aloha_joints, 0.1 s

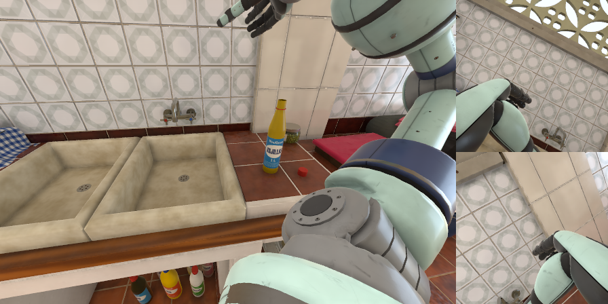R joints 46 115 12 128 75 -93 132, 352 -463 1331, 90 -1 -43, 3 -99 10, 96, tips 15 -12 123, 21 106 124, 4 106 125, -13 107 122. L joints 50 18 -5 108 -99 67 -138, 550 79 1181, -9 -96 -25, -89 19 -42, 96, tips 15 12 123, 21 -106 124, 4 -106 125, -13 -107 122. Torso joints 305. Camera 99 -73 1273, 49 -70 -52, -81 -58 1
[0.872, 0.316, -0.079, 1.879, -1.730, 1.173, -2.405, 1.00, 0.015, 0.012, 0.123, 0.021, -0.106, 0.124, 0.004, -0.106, 0.125, -0.013, -0.107, 0.122, 0.807, 2.016, 0.205, 2.242, 1.306, -1.621, 2.302, 1.00, 0.015, -0.012, 0.123, 0.021, 0.106, 0.124, 0.004, 0.106, 0.125, -0.013, 0.107, 0.122, 0.305]

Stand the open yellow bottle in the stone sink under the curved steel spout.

[0.875, 0.316, -0.079, 1.880, -1.730, 1.174, -2.402, 1.00, 0.015, 0.012, 0.123, 0.021, -0.106, 0.124, 0.004, -0.106, 0.125, -0.013, -0.107, 0.122, 1.034, 2.003, 0.056, 2.286, 1.362, -1.736, 2.220, 1.00, 0.015, -0.012, 0.123, 0.021, 0.106, 0.124, 0.004, 0.106, 0.125, -0.013, 0.107, 0.122, 0.304]
